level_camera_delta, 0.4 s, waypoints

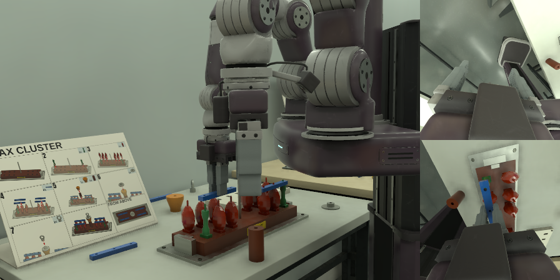R 12 253 1065, 0 100 0, -73 0 68, 15. L 49 129 608, -1 100 1, 3 -1 100, 94. Base. Camera 1222, 0 12 99, 100 3 0

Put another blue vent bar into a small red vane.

R501508500500500500485 L500500500 B500500500
